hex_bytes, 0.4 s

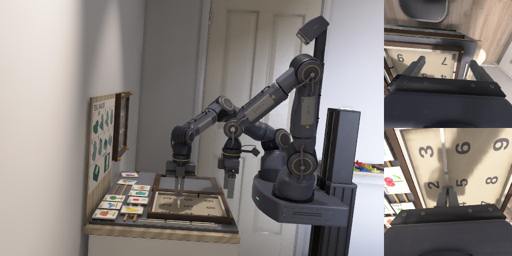R -17 423 1468, 1 100 0, 100 -1 3, 5. L 160 371 1376, 0 100 0, 2 0 -100, 110. Base. Camera 1332, 1 11 99, 100 -8 0

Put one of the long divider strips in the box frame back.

7EA80F8A1800800800F538028047FE800800800000800800800
